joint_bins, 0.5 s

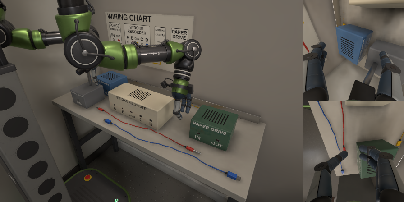R joints 33 -5 92 -24 -112 -39, 327 -431 143, 12 -7 -99, 99 6 12, 28, tips 0 -23 145, 12 22 147, -12 22 147. L joints -35 -13 103 -5 -98 37, 398 91 171, 59 15 -79, -81 7 -59, 126, tips 0 75 145, 12 -74 147, -12 -74 147. Torso joints 820. Base. Camera -225 -684 561, 69 50 -52, 58 -82 -2

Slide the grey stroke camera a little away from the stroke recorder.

128 128 128 128 128 128 57 128 128 128 128 128 128 128 128 128 132 133 87 128 164 128 255 128 128 128 128 128 128 128 128 128 128 128 128 128
